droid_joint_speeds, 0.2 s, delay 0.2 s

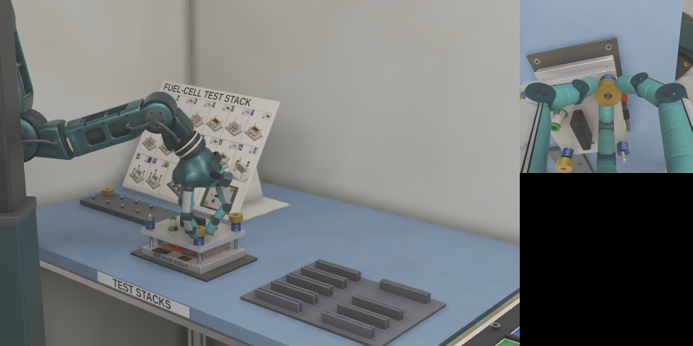R joints 92 3 104 7 -68 169, 81 -387 88, 0 0 -100, -15 99 0, 22, tips 0 -18 151, 18 10 151, -17 10 151. Torso joints 833. Base. Camera -1459 -525 641, 96 1 -27, 1 -100 0

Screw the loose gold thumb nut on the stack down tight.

[-0.01, 0.00, 0.01, -0.01, -0.01, 0.01, 0.82, 0.000, -0.012, -0.001, 0.010, 0.008, -0.001, -0.012, 0.007, 0.000, 0.000, 0.000, 0.000, 0.00]
